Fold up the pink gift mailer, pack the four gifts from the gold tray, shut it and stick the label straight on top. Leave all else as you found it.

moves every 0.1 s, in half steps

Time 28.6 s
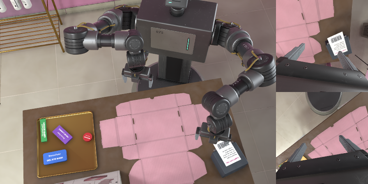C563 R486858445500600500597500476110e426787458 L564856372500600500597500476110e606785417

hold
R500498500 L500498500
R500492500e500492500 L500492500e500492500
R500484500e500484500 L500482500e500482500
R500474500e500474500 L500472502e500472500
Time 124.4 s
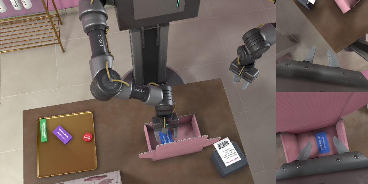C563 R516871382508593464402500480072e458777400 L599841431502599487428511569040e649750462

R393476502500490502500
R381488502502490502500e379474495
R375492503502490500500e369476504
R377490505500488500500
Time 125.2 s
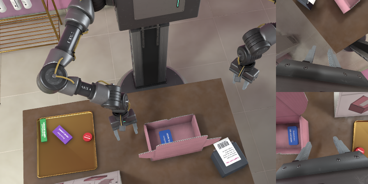C563 R471867384513593466407500463075e408770405 L599841431502599487428511569040e649750462

R379512515500480500495
R379510517500480500494
R381508517502480500500
R380508513500480500500
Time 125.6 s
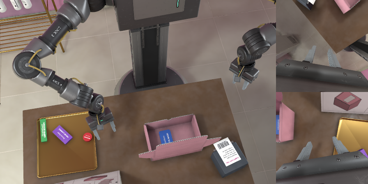C563 R447870387518593468413500450069e383769420 L599841431502599487428511569040e649750462

R382510512500480498500
R380514513500480500500
R382514512500480500500
R382514512500480500503
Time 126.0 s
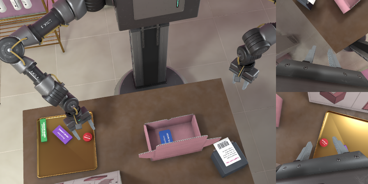C563 R423872389522593471421500439069e368768437 L599841431502599487428511569040e649750462

R382510512500480500500
R384510512500480500500
R402522511500480500494
R429534510500482500500
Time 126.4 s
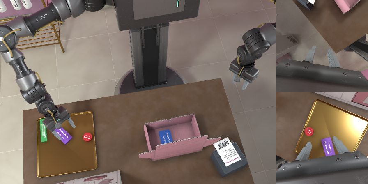C563 R401875391526593475430500429072e360767449 L599841431502599487428511569040e649750462

R463526506
R486510502500496500500
R500500500
hold
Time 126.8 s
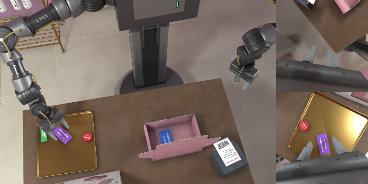C563 R396878392528593476434500425066e360768449 L599841431502599487428511569040e649750462

hold
hold
hold
R500538502
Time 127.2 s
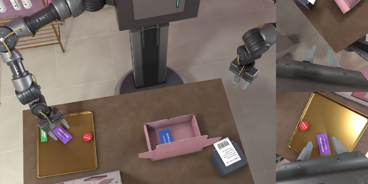C563 R396878392528593476434500425066e360768449 L599841431502599487428511569040e649750462

R499572504500502500500
R497580507
R496558501
R500536500e509526494
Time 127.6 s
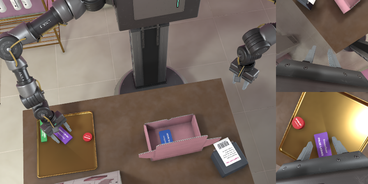C563 R396891392528593476433501426066e364775444 L599841431502599487428511569040e649750462

R500522502
R500510502
R500504500
hold
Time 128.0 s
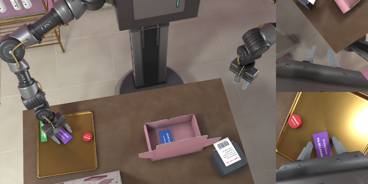C563 R396894393527593476433500426066e365778444 L599841431502599487428511569040e649750462

hold
R500500500500500500460
R500500502500500500460
R500500502500500500460
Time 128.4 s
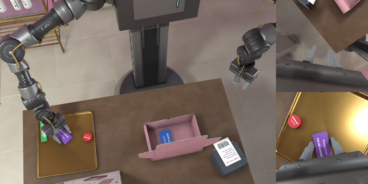C563 R396894393527593476433500426049e365778444 L599841431502599487428511569040e649750462

R500500500500500500460
R500500500500500500490
R500500500500500500490
R500500498500500500490
hold
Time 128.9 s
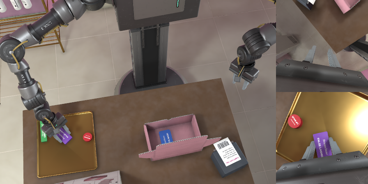C563 R396894392527593476433500426046e365778444 L599841431502599487428511569040e649750462

hold
hold
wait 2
R500464500
R504432501
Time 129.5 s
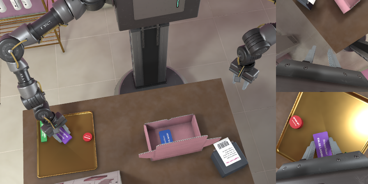C563 R396890392527593475433500426046e364777444 L599841431502599487428511569040e649750462

R530420497500506500500
R564438495500512500500
R594458492500518500500
R608470491500520500500
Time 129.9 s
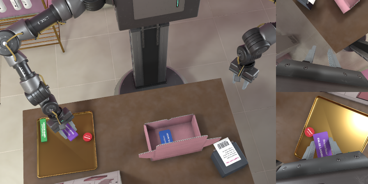C563 R409879392525593473426500432046e362771446 L599841431502599487428511569040e649750462

R614476488500522500500e532502448
R614476488500522500500
R613476486500522500500
R615478486500522500500
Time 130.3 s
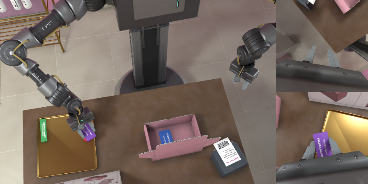C563 R431874389521593469417500444046e370773435 L599841431502599487428511569040e649750462

R619478483500522500500
R618476479500522500500
R616474480500522502500e600500410
R617472482500522502500e612492410
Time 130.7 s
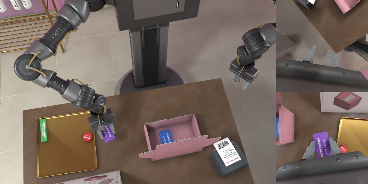C563 R454870385516593467410500457046e386775419 L599841431502599487428511569040e649750462

R617474486500522500500
R615480486500522500500
R618486488500520500500
R616492490500516500500
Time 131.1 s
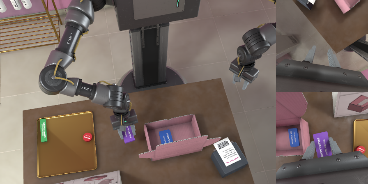C563 R477866383511593465405500470046e411774405 L599841431502599487428511569040e649750462

R615500494500512500500
R611508497500508500500e627506474
R611512497500508500500e625508482
R615512494500508500500e627514492
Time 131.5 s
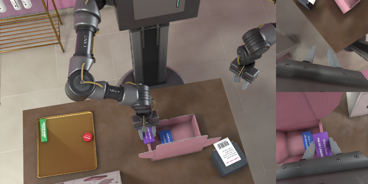C563 R500868382509593464403500476046e436776399 L599841431502599487428511569040e649750462

R612512493500508500500
R605518494500506500500
R576542495498504500500
R546570496
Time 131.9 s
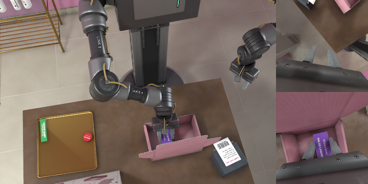C563 R518874381506593464402499480046e457781401 L599841431502599487428511569040e649750462

R516590497
R504594499
R498576502
R498550502500500500518
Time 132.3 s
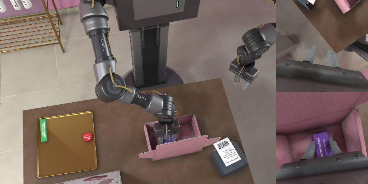C563 R520890381507593464402499480046e462792405 L599841431502599487428511569040e649750462

R498524502
R500510500
hold
hold
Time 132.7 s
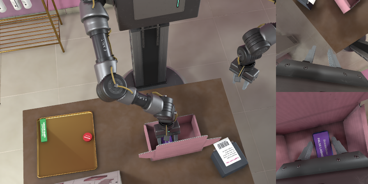C563 R520892381506593464402499480064e463794406 L599841431502599487428511569040e649750462

hold
hold
hold
R496454503
R493410505e479440475
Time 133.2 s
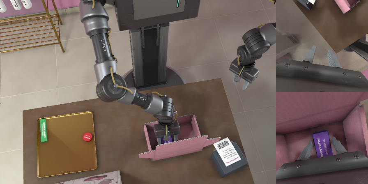C563 R520890381506593464402499480064e462793405 L599841431502599487428511569040e649750462

R487382504e473422470
R475392506e469428475
R442426506e440450480
R406464506e408468485
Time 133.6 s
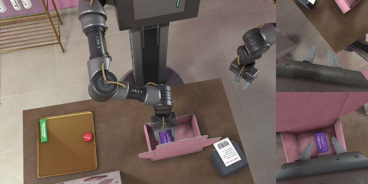C563 R515870382507593464402499480064e455780400 L599841431502599487428511569040e649750462

R379488503
R374492500
R378492501
R381492504500502500503
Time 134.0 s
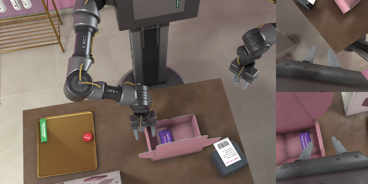C563 R491868382507593464402499480064e431777400 L599841431502599487428511569040e649750462

R384498508
R380502509500500500496
R380506513
R379508515500500500494e381490553
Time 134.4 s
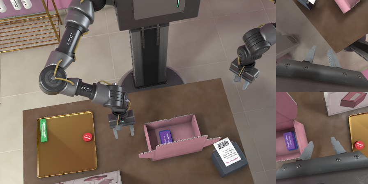C563 R468867384507593464402499481060e407776406 L599841431502599487428511569040e649750462

R381510517
R383508514
R381510515
R377510517500500500495
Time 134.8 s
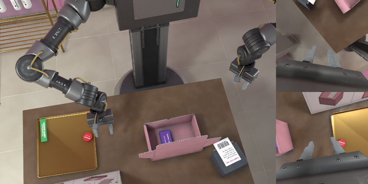C563 R444869387506593464402499481057e385774420 L599841431502599487428511569040e649750462

R377510519
R382510521
R384508520
R386508520500502500495
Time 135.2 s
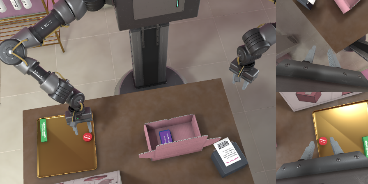C563 R420871391506593464402499481052e368772438 L599841431502599487428511569040e649750462

R383506516
R381508515
R381508515
R379508515500500500496
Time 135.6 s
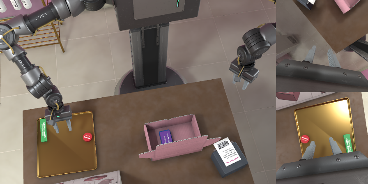C563 R397873394506593464402499482047e358769454 L599841431502599487428511569040e649750462

R379506517
R381508519
R401518517
R429526512
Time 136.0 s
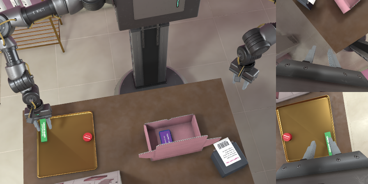C563 R374875397506593464402499482043e354766464 L599841431502599487428511569040e649750462

R462522505
R486510500500500500503
hold
hold
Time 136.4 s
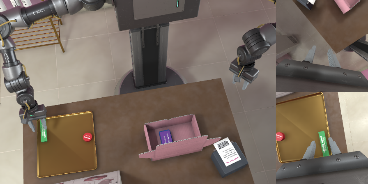C563 R369878397506593464402500481046e354767463 L599841431502599487428511569040e649750462

R500500502500500500495
R500500500
hold
R502500500500500500505
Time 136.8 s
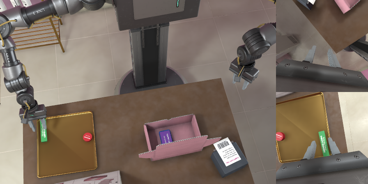C563 R369878397507593464402500481041e354767463 L599841431502599487428511569040e649750462

hold
hold
R500538500
R500572498e520532452
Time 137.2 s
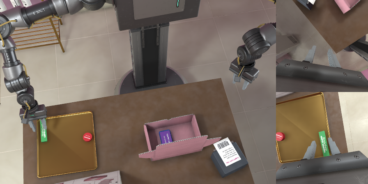C563 R369880397506593464402499481041e355768462 L599841431502599487428511569040e649750462

R502580498
R499554494
R500536502
R500522502
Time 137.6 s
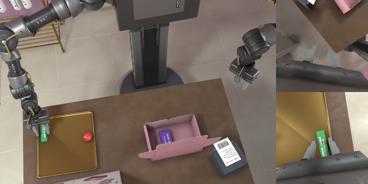C563 R370892397507593464402500481041e359774454 L599841431502599487428511569040e649750462

R502512502
hold
hold
hold
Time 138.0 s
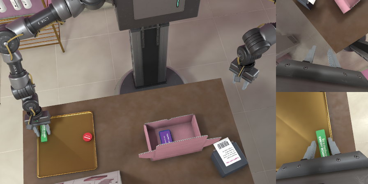C563 R370894397507593464402500481041e359775454 L599841431502599487428511569040e649750462

R500500500500500500460
hold
hold
hold
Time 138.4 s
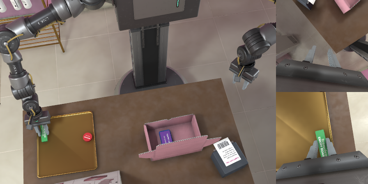C563 R370894397507593464402500481027e359775454 L599841431502599487428511569040e649750462

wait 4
R500498500
hold
hold
hold
R500462500
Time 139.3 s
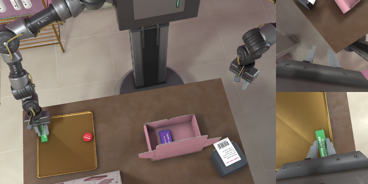C563 R370894397507593464402500481027e359775454 L599841431502599487428511569040e649750462

R504428499
R530422495
R564442493
R593462488
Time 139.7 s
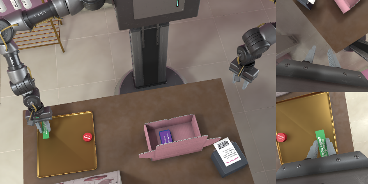C563 R377880396506593463402499481027e356769459 L599841432502599487428511569040e649750462

R609474487
R617482486
R621482485e526506441
R619484485e535510431
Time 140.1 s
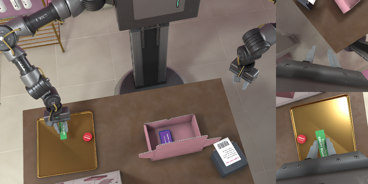C563 R401876393507593464402500481027e359770452 L599841431502599487428511569040e649750462

R619488485
R613490484
R613488482
R613484482
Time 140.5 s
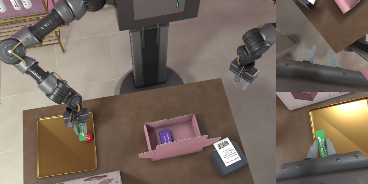C563 R423874390507593464402500481027e368773437 L599841431502599487428511569040e649750462

R613482484
R615480484e584504412
R619478483e596496408
R619480483
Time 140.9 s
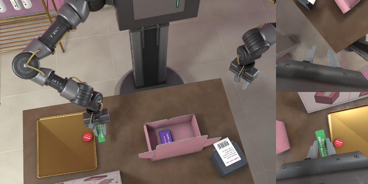C563 R446870387507593464402500481027e384774420 L599841431502599487428511569040e649750462

R617482486
R619482485
R617484484
R617490486
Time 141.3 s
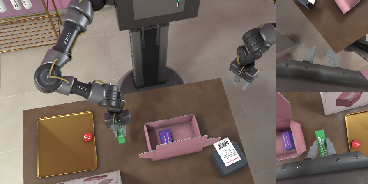C563 R469867384507593464402500481027e406774407 L599841431502599487428511569040e649750462

R618494488500498500500e620500457
R618498490
R618500490
R614508490
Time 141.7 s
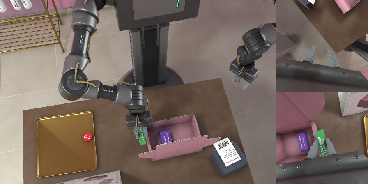C563 R492867382507593464402500481027e430775400 L599841431502599487428511569040e649750462

R612512491
R613512495
R611512497
R589530501
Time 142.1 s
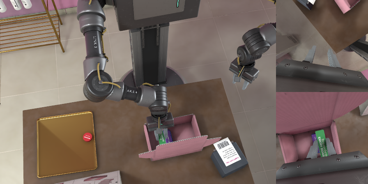C563 R514870381507593464402499481027e452779400 L599841431502599487428511569040e649750462

R559552502
R526576499e536546518
R506586499
R496574499
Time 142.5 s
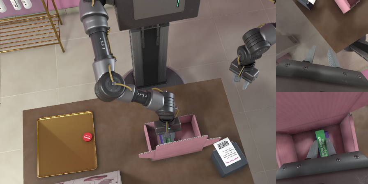C563 R520884381506593464402499481027e462787403 L599841431502599487428511569040e649750462

R494550499500500500517
R498524498
hold
R500502500
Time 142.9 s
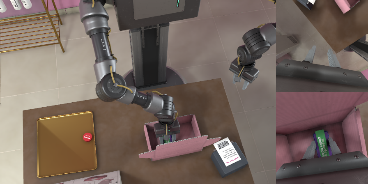C563 R520889381506593464402499481044e462792405 L599841431502599487428511569040e649750462

hold
hold
hold
hold
R494458501
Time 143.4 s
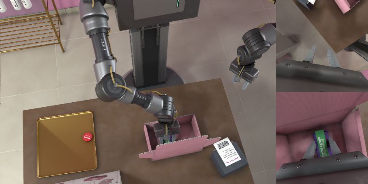C563 R520889381506593464402499481044e462792405 L599841431502599487428511569040e649750462

R489418504
R480396503498498498500
R468408505500496500500
R438436505500490500500
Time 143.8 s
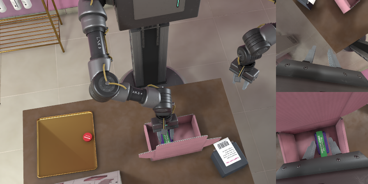C563 R516872381508593464402500479044e456781401 L599841431502599487428511569040e649750462

R410466506502484500500e398464487
R389486505502478500500
R383488504500476500500
R388490507500478500500
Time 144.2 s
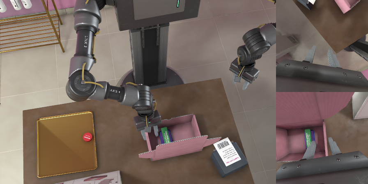C563 R497867382512593465406500466044e433776399 L599841431502599487428511569040e649750462

R394492510500478500505
R403498513502474500500
R409502514502468500500
R415506511500462500500
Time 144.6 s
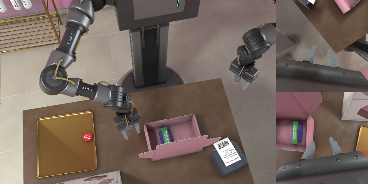C563 R477866384518593468413500450049e408774406 L599841431502599487428511569040e649750462

R416506508500460500500e401488550
R420510508500460500500
R420512508500460500505
R419516512500460500500
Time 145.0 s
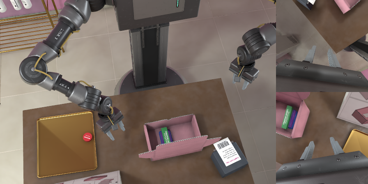C563 R461868386526593474430500429054e390772415 L599841431502599487428511569040e649750462

R419514512500460500500
R419514512502458500500
R420512510502458500505
R420510508500460498500
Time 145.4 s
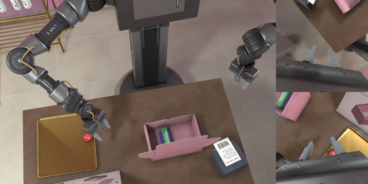C563 R445871388532593483452501412059e378771425 L599841431502599487428511569040e649750462

R420508508500460498500
R421510512500460500500
R425512513500460500503e481488520
R440522515500462500500
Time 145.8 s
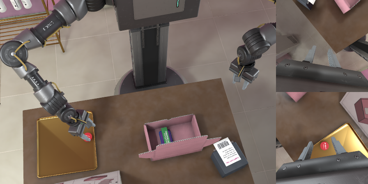C563 R430873390536593492478501403062e372769432 L599841431502599487428511569040e649750462

R455530510500466500500
R477524506500478500500
R490512502
hold
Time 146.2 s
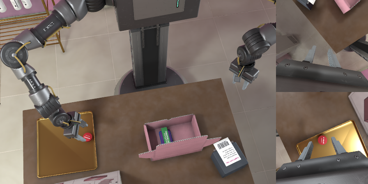C563 R424877391537593498494500400062e372770431 L599841431502599487428511569040e649750462

hold
R500498500
hold
hold
hold
